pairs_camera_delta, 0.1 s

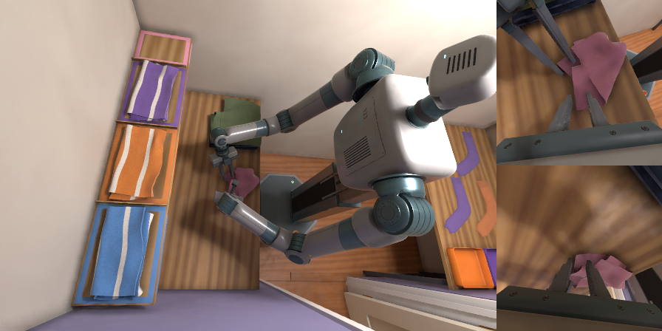R -104 60 1237, 10 72 69, 88 -38 27, 34. L -97 150 1206, -6 -1 100, 97 23 6, 35. Base. Camera 1202, 17 -34 -92

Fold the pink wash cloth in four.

R: position x=+0 y=+1 z=+1 | L: position x=-1 y=+0 z=+2 | base forward=+0 left=+0 turn_left=+0.0
